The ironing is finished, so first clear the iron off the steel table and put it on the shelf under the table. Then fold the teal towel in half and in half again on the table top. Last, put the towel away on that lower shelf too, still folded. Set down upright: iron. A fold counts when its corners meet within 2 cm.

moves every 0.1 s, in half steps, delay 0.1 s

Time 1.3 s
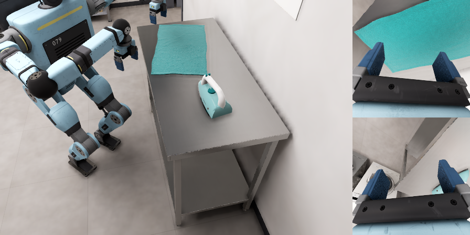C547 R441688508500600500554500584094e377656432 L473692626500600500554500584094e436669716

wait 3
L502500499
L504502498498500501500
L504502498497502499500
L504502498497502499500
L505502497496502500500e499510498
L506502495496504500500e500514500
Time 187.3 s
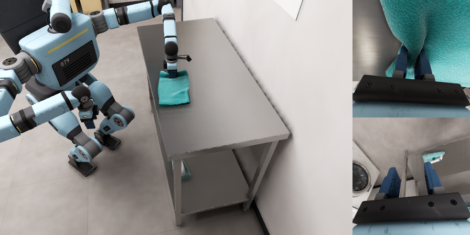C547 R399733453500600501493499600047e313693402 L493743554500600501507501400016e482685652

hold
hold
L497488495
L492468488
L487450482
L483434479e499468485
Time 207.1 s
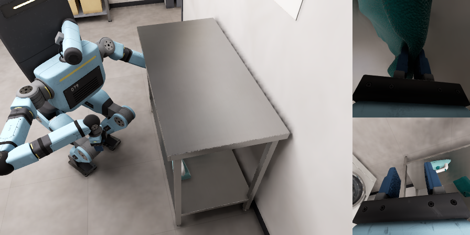C547 R399777453500600501493499600047e313738402 L562852598563577512575436515015e459800660

L553498504504510485500
L528498498502506490500
hold
hold
hold
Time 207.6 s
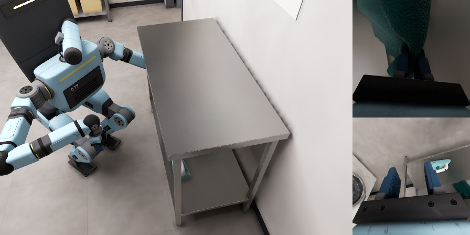C547 R399777453500600501493499600047e313738402 L571851599571570509569429510014e462799655

hold
hold
hold
L500498500502500499500
hold
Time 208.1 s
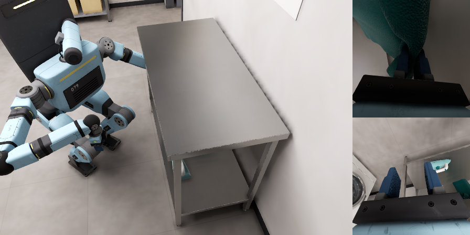C547 R399777453500600501493499600047e313738402 L571851599571570509569429510014e462799655

hold
L500500500
hold
hold
hold
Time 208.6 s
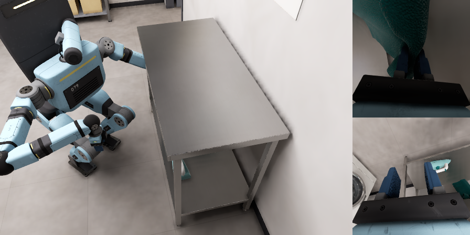C547 R399777453500600501493499600047e313738402 L571851599571570510570429510014e462799655

hold
hold
L500498500501502497500
hold
hold
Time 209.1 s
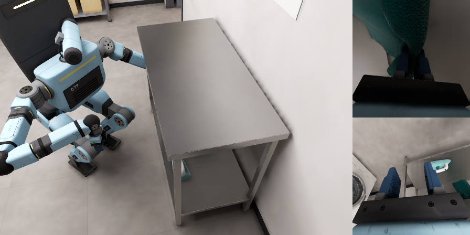C547 R399777453500600501493499600047e313738402 L571851599571570510569428509014e462799655

hold
hold
hold
hold
hold
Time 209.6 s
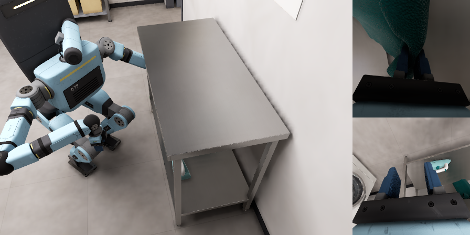C547 R399777453500600501493499600047e313738402 L571851599571570509569428509014e462799655

hold
hold
hold
hold
hold
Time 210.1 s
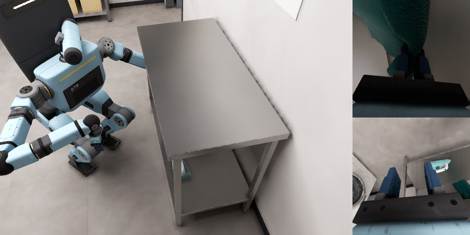C547 R399777453500600501493499600047e313738402 L571851599571570509569428509014e462799655

hold
hold
hold
hold
hold
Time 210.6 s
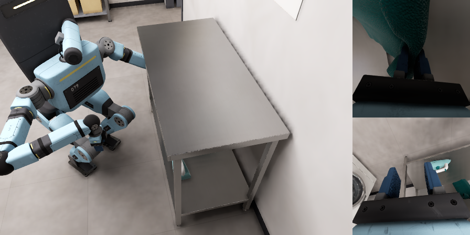C547 R399777453500600501493499600047e313738402 L571851599571570509569428509014e462799655

hold
hold
hold
hold
hold
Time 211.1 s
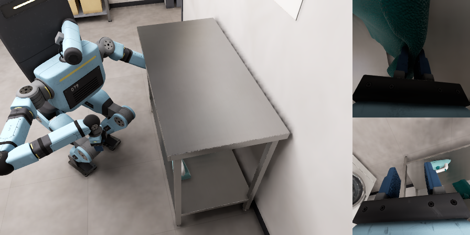C547 R399777453500600501493499600047e313738402 L571851599571570509569428509014e462799655

hold
hold
hold
L498502501
L484510499
